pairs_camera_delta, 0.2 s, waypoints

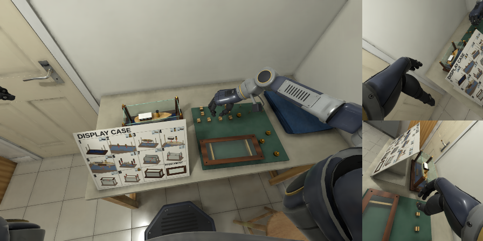R 161 -30 698, -7 56 82, -98 -19 4, 13, tips 15 33 124, 24 61 126, 6 61 125, -10 40 66, -22 39 59. L -452 -10 375, 8 38 92, -36 87 -33, 96, tips 15 12 123, 21 -106 124, 4 -106 125, -13 -107 122, -28 -104 102. Base. Head -9 56. Camera 1578, 0 -55 -83

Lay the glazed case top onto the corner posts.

R: position x=+12 y=+8 z=-2 rotation rx=-0.3 ry=+4.5 rz=+3.9 grip=+1 thumb thumb_x=+0 thumb_y=+0 thumb_z=+0 index index_x=+0 index_y=+1 index_z=+0 middle middle_x=+0 middle_y=+0 middle_z=+0 ring ring_x=+0 ring_y=+0 ring_z=+0 little little_x=+0 little_y=+0 little_z=+0 | L: position x=+20 y=-6 z=+12 rotation rx=-0.8 ry=-0.1 rz=-0.7 | base forward=+0 left=+0 turn_left=+0.0
